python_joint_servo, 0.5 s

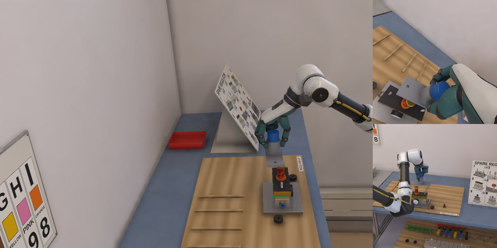R joints 27 33 103 25 -90 16, 532 -409 199, 1 -1 -100, 98 -19 1, 33, tips 15 24 124, 25 72 125, 7 73 125, -10 43 56, -22 41 51. Torso joints 355. Base. Camera 737 746 776, 4 -92 -39, -99 0 -12
arm.servo_j([0.469, 0.569, 1.804, 0.435, -1.574, 0.272])
arm.gripper.move(0.033)
arm.move_thumb(0.015, 0.024, 0.124)
arm.move_index(0.025, 0.072, 0.125)
arm.move_middle(0.007, 0.073, 0.125)
arm.move_ring(-0.010, 0.043, 0.056)
arm.move_little(-0.022, 0.041, 0.051)
torso.move(0.355)
base.move(0.000, 0.000, 0.000)

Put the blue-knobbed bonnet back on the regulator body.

arm.servo_j([0.419, 0.523, 1.886, 0.391, -1.611, 0.301])
arm.gripper.move(0.019)
arm.move_thumb(0.017, 0.048, 0.117)
arm.move_index(0.023, 0.059, 0.122)
arm.move_middle(0.006, 0.061, 0.121)
arm.move_ring(-0.011, 0.043, 0.056)
arm.move_little(-0.021, 0.041, 0.051)
